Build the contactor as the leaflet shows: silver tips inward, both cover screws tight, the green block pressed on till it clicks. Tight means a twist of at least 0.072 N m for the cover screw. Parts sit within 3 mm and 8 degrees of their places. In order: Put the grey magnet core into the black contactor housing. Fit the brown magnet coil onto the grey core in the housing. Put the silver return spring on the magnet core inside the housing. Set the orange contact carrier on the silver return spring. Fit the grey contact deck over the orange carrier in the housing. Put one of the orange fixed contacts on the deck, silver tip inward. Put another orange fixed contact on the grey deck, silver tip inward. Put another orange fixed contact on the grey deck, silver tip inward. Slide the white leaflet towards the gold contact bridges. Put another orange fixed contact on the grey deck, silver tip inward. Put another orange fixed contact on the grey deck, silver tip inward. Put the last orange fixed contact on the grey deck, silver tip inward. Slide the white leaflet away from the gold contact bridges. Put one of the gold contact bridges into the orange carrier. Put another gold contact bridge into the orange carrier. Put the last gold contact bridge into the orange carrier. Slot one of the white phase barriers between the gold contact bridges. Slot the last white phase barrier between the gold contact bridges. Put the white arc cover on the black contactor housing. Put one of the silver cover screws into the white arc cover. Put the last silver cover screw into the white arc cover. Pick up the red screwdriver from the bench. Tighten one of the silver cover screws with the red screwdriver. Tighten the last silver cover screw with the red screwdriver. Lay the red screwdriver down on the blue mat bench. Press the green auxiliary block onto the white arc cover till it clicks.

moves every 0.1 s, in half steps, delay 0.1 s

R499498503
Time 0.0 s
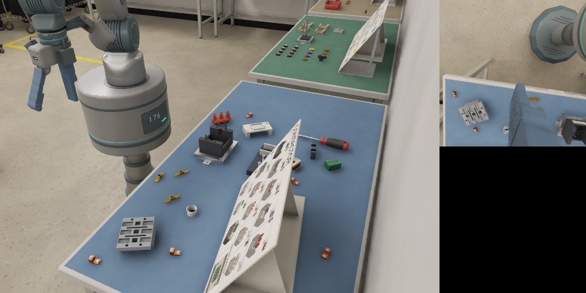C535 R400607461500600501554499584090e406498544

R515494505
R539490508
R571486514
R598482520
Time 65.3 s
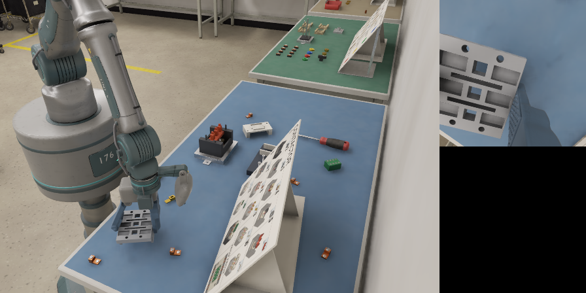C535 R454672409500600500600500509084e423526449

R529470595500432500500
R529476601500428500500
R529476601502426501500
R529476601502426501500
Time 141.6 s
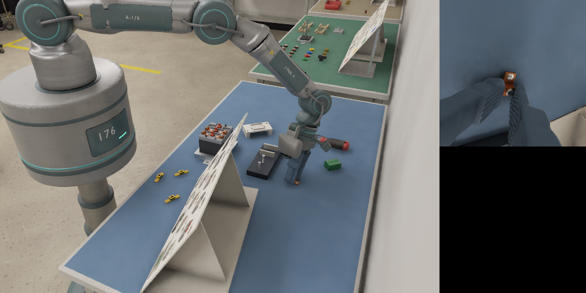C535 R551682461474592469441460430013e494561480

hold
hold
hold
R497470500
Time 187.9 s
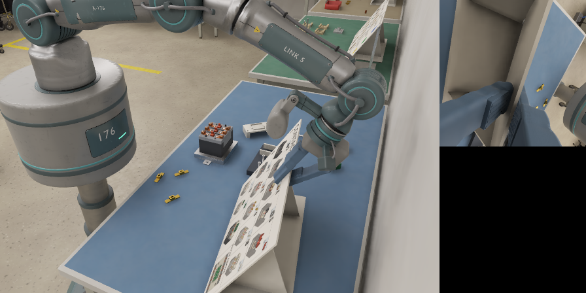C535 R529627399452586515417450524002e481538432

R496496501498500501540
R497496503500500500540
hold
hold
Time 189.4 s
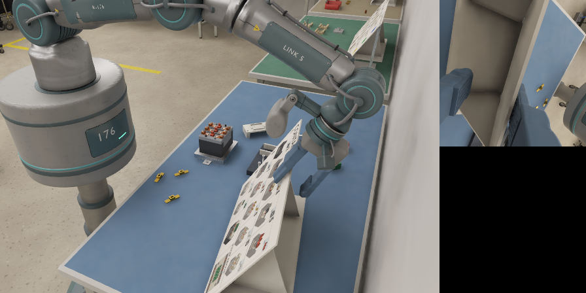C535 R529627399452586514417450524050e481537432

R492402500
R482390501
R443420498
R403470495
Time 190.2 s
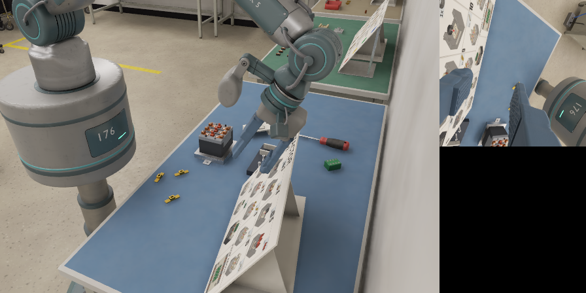C535 R507609398452587514417450524050e467505433

R456508498
hold
R496498501
hold
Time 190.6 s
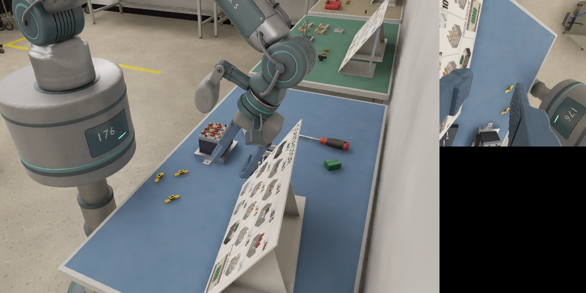C535 R496611398452587515417450524050e463500432

hold
B499502500
B493508500
B484519500
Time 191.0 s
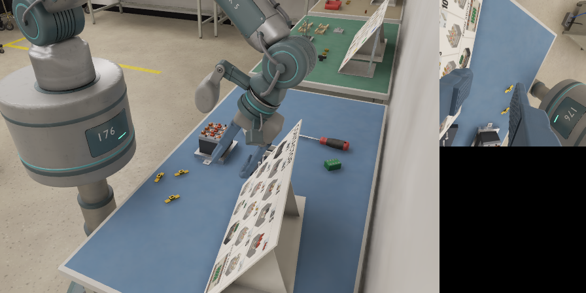C535 R496611398452586515417450524050e463500432

B474530500
B467539500
B462545500
B459549500
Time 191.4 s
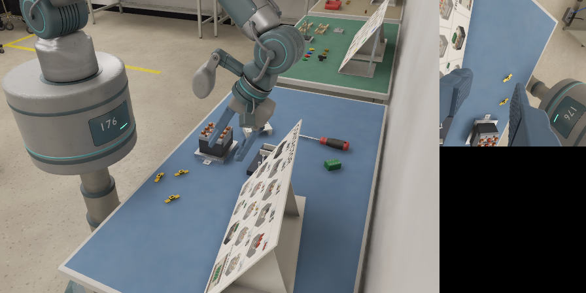C535 R493611415452586515417450524050e460499446

B459549500
B461546500
B467539500
B474531500
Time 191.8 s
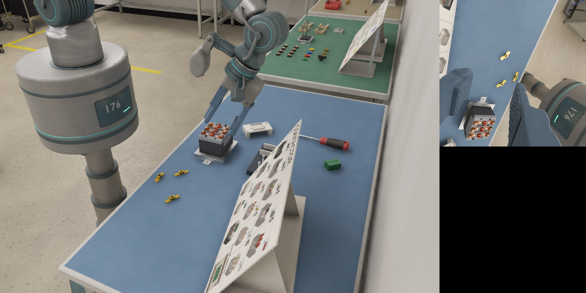C535 R490611440452586514417450524050e457500471

B483520500
R498500494500500500500
hold
R497498497
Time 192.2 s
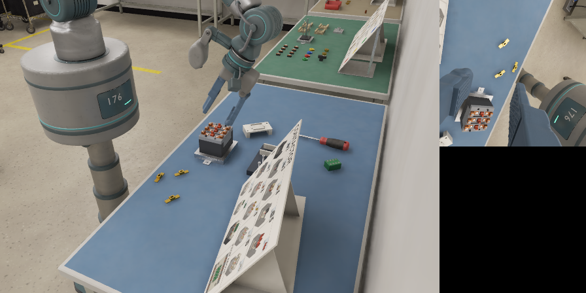C535 R489611449452586514417450524050e456500483

hold
hold
hold
hold
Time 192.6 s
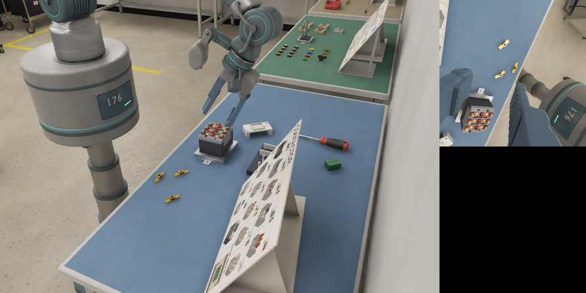C535 R489611448452586514417450524050e456500483

hold
hold
R497504503e503514497
R497516503e503526497
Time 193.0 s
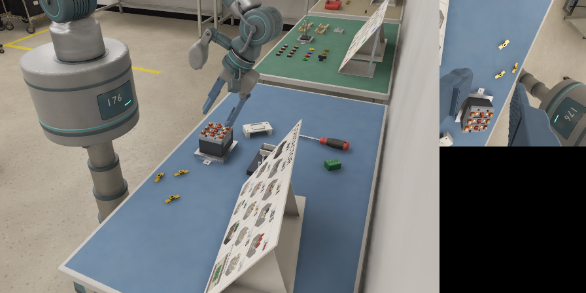C535 R489611448452586514417450524050e456500483

R499532502e503540497
R498542501e505550496
R498552501e507556496
R498548501e505554496
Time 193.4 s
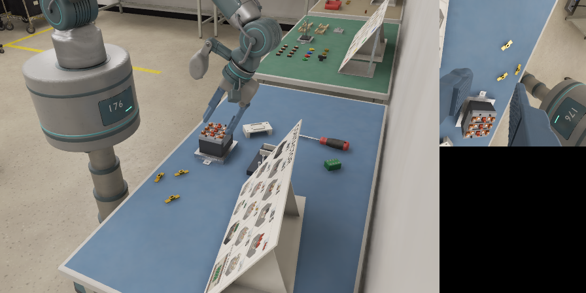C535 R489619448452586514417450524050e456505482

R498544501e503552497
R499542502e503552497
R497544503e503552497
R499544502e503552497
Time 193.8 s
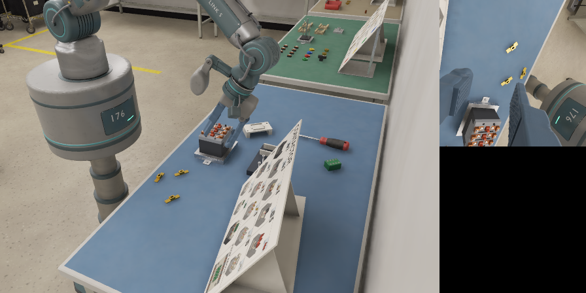C535 R489629448452586514417450524050e456515482

R498542501e503552497
R498542501e503552497
R498540501e503550497
R498538501e504548499
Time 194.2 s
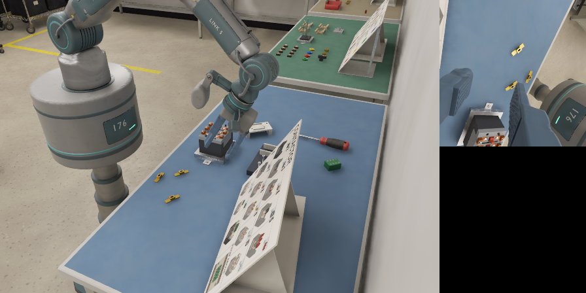C535 R489637448452586514417450524050e456524482

R499538502e504548499
R499542502e504550499
R499542502e504550499
R498536501e502546499
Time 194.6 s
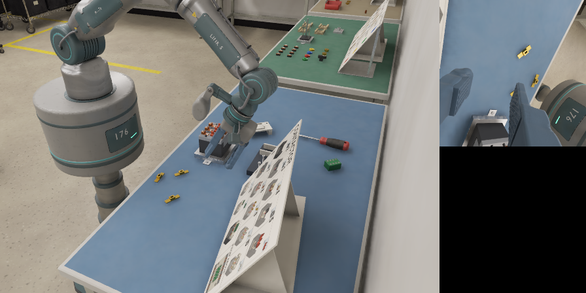C535 R489647448452586514417450524050e456533482

R498522501e498538501
R496508501
hold
hold
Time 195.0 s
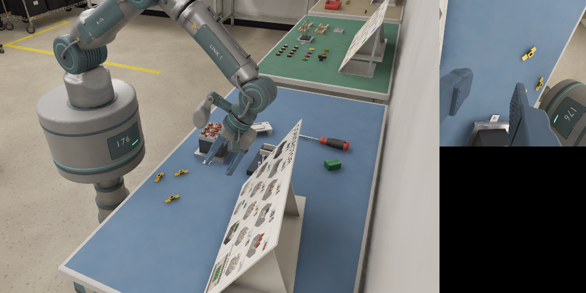C535 R489651448452586514417450524050e456540483

hold
hold
hold
R484512501499510496466
